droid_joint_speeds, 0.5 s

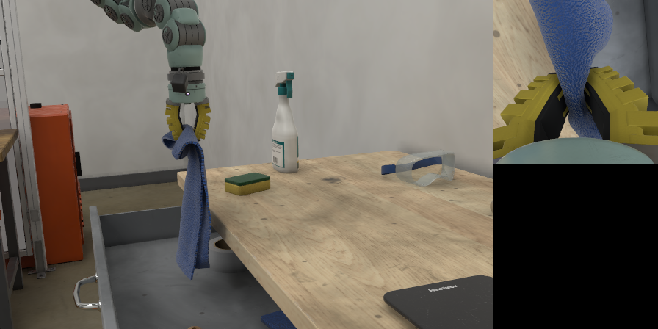R joints 88 -10 -21 33 -35 -31 -149, 260 -136 1074, -1 0 -100, -57 82 1, 8. Torso joints 988. Camera -608 -718 1233, 86 46 -21, 46 -89 -3

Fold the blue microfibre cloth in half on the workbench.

[-0.02, 0.00, 0.00, 0.00, -0.01, 0.00, 0.01, 0.95, 0.000]
